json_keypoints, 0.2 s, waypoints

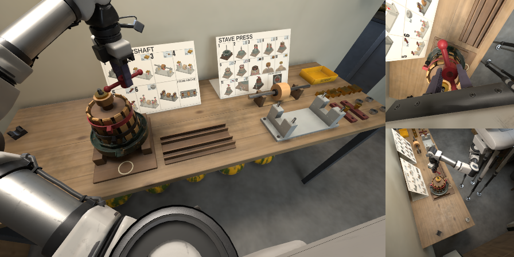R 732 67 1129, 1 0 -100, -82 -57 -1, 34. Base. Camera 245 -20 1418, 63 -17 -76, -26 -96 0
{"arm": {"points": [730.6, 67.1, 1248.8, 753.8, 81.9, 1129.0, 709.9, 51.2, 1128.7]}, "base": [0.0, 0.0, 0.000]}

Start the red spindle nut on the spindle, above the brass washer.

{"arm": {"points": [725.8, 123.3, 1270.0, 735.9, 127.2, 1150.1, 718.3, 117.7, 1150.0]}, "base": [0.1, 0.0, 0.000]}
